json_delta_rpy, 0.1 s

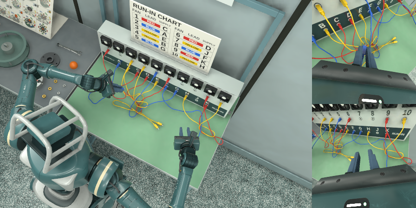R 419 -407 210, 75 39 -53, 46 -89 0, 24. L 484 -9 156, 51 -49 -71, -69 -72 0, 11. Base. Camera -130 -476 1593, 39 16 -90, 47 -88 4

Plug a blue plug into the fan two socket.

{"left": {"position": {"x": 14.0, "y": 15.0, "z": 0.6}, "rotation": {"roll": 0.1, "pitch": -0.1, "yaw": 5.5}, "grip": 0.00}}
